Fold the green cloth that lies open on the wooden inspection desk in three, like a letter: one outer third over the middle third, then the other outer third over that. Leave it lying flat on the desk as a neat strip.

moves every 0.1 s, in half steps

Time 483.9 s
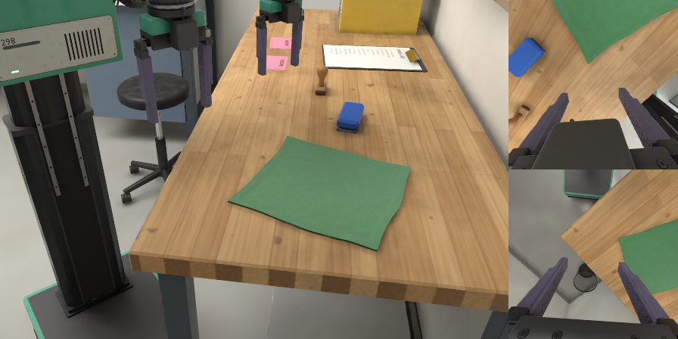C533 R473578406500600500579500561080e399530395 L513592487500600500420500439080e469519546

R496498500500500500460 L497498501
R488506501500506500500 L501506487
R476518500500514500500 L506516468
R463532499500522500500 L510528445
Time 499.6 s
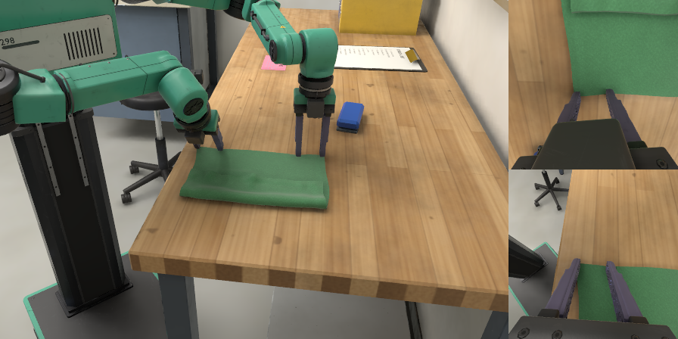C533 R475630470510579560599499485041e404570401 L531632463501600500400501501040e493563528

hold
hold
R498504499498500499490 L496504500500500500490
R501504498498500499490 L493504501500500500490
R504504500499500502490 L490502502500500500490
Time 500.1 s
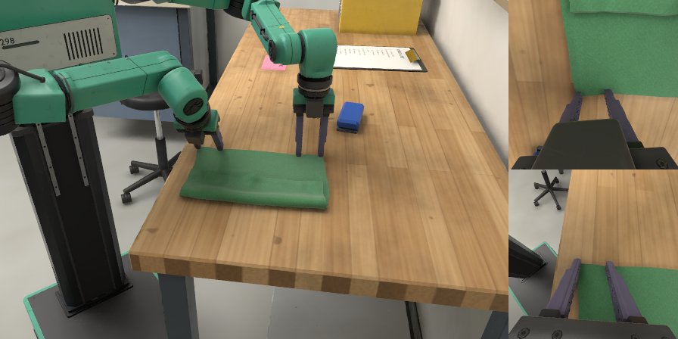C533 R476630470510579560599499485031e404570401 L530632463501600499400501501030e493563528

R505504498499500502490 L491502500502500501490
R505502498500500500490 L493504501502500501490
R505504498500502500490 L493504501500500500490
R504504500499500502490 L493504501500500500490
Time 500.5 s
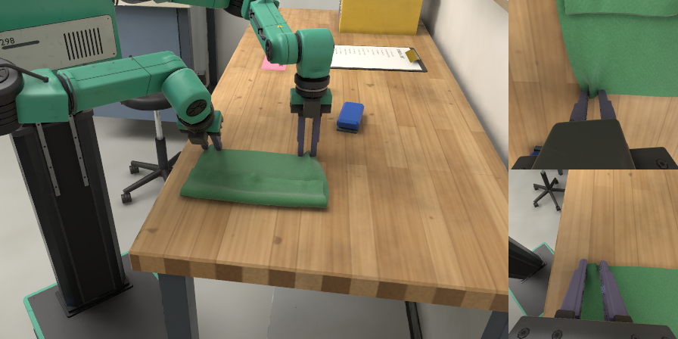C533 R478630469510579560599499484012e405570402 L529632463501600500400501501011e493562528

R504504500497500501490 L491504500
R504504500498500499494 L493504501500500500494
R503504499500500500495 L492504503500500500495
R500504500 L495504502
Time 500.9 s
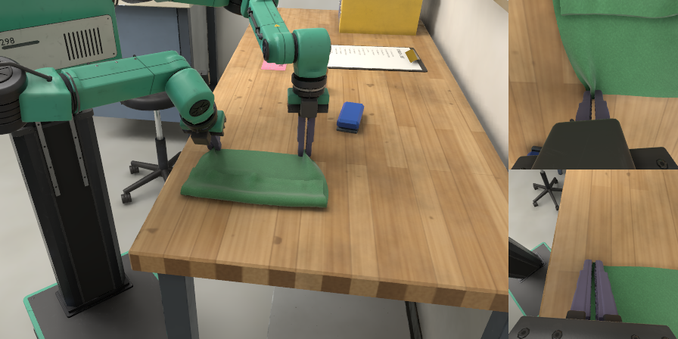C533 R479630469510579560599499485005e406570403 L528632463501600499400501501005e493561529

L495504502
R500504500
R500504500497500501490
hold
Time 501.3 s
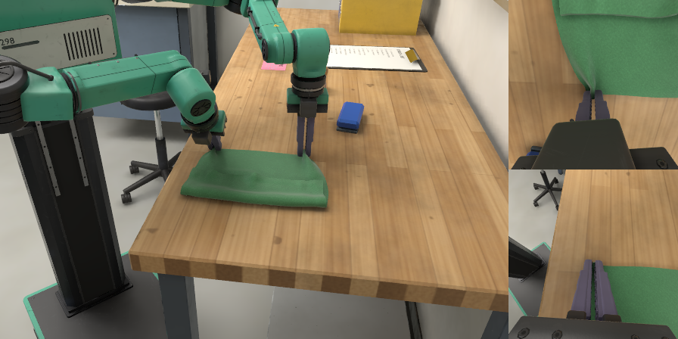C533 R479630469509579560599500485004e406570403 L527632463501600499400501501005e493561529

hold
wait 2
R497488497503500499500 L496486498506500501500
R497472492507500499500 L496470494513500501500
R495460482509500500500 L497460481513500499500
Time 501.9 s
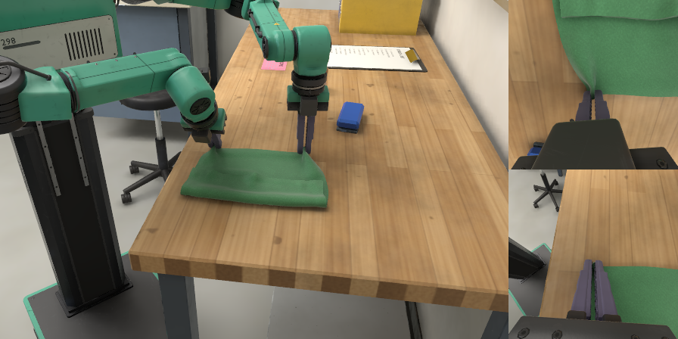C533 R479628469510578562599500485004e405569402 L527629463501600504400501501005e493564527

R493456473509500500500 L494456471514502498500
R490458460510500498500 L494460460514500498500
R487466450509500500500 L496466450512500499500e514528421
R487478441509500500500 L497478439512500499500e515514414
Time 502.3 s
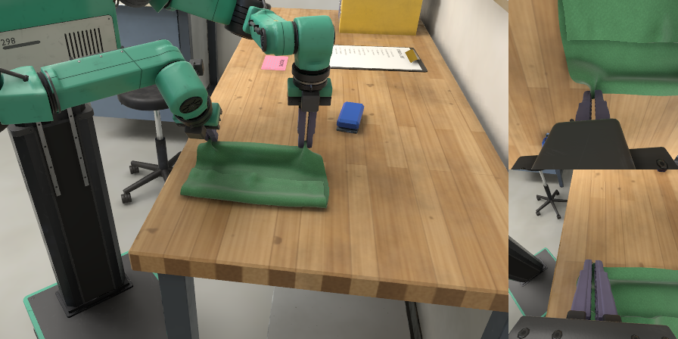C533 R478619460511574567599500484004e400568396 L527620454501599514400501501005e495572513

R486488434509498500500 L497488433514500498500e514498410
R486500434511498500500 L496498432514500498500e509490412
R487510437508500501500 L497506435512500497490e502486418
R485518447508500501500 L499514445511500496500e497488424
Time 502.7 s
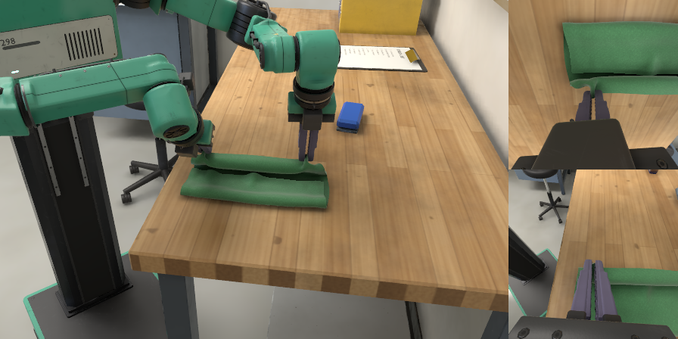C533 R476619445512569572599500484004e395569392 L526620439501597525400501502005e497570494

R484518458508498501500 L502516457509500495500e494490436
R488512477 L502510477504502495500e495494463
Le499498488
R491502505499500502500
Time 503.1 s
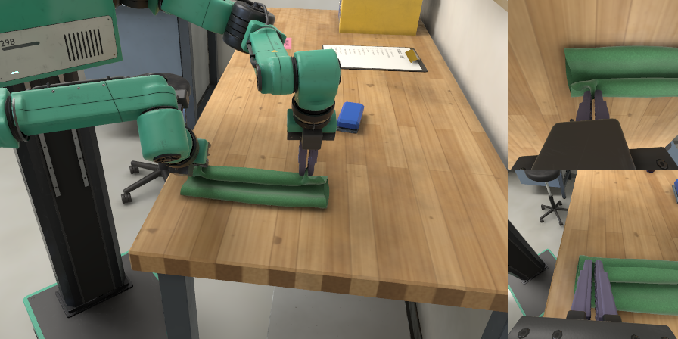C533 R475621439512566574599500485004e393571392 L525623433502595530400502503004e496569485

hold
hold
hold
hold
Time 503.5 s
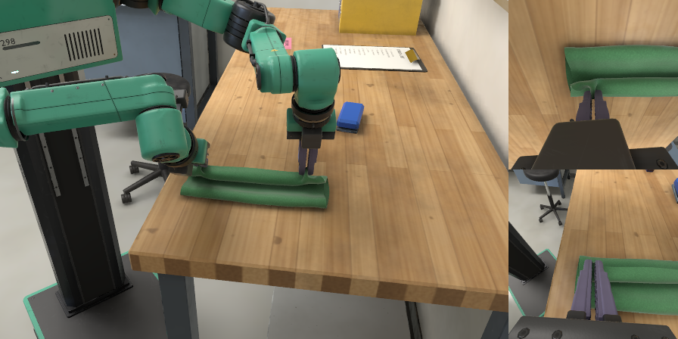C533 R475621439512566574599500484004e393571391 L525623433503596529400502503004e496569485

hold
hold
R497498501500500500500 L497498501500500500500
hold
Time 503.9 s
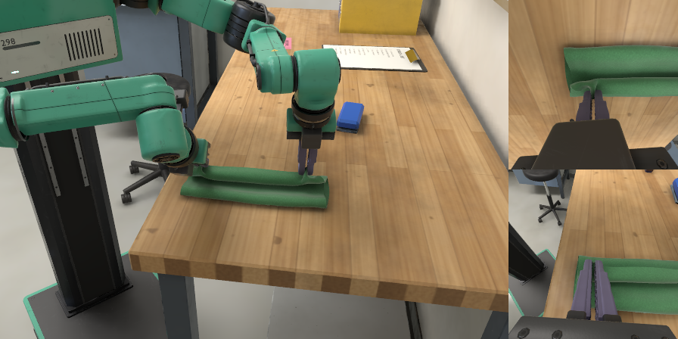C533 R475621439513566574599499483004e393571391 L525622433502595530400501503004e496569485

hold
hold
R497498501500500500500 L497498501500500500500
hold
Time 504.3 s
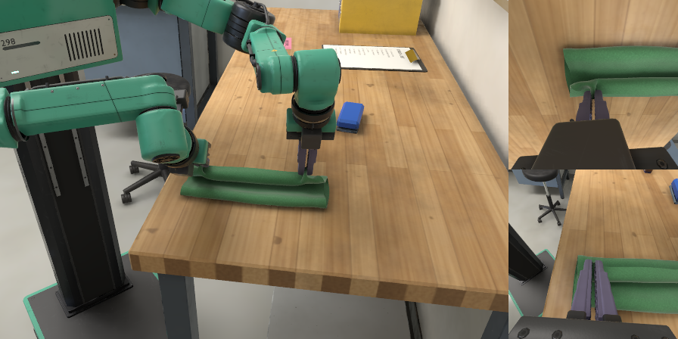C533 R475621439513565575599499483004e393571391 L525622432502595530400501503004e496568484

hold
hold
hold
R497498501500500500500 L497498501500500500500
hold
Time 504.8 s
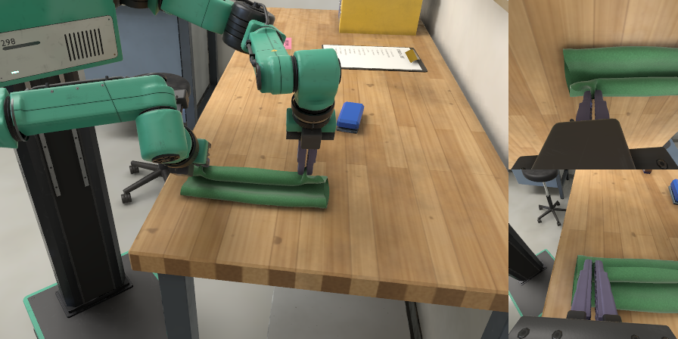C533 R475621438514565575599499483004e393571392 L525622432501595531400501503004e496568484

hold
hold
R497500503500500500536 L498500504498500499536
hold
hold
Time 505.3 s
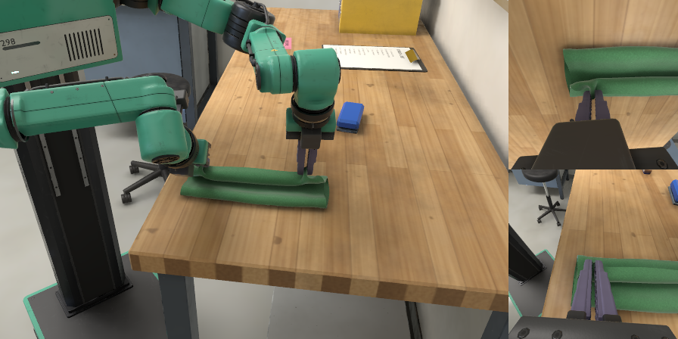C533 R475621438514565575599498483007e393571392 L525622432502595530400501503018e496568484

hold
hold
R497498501
L496498500
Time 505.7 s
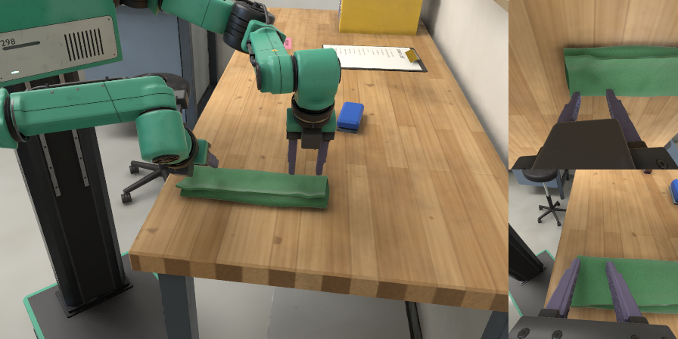C533 R475621438513565575599499483040e393571392 L525622432502595530400501503040e496568484

R492490494498498504500 L499490493499498497500
R486478487 L504480486498498495500e504478486
R482460487499498502500 L505462489e509462491
R476442494500498500540 L502442496498500499540e510458498
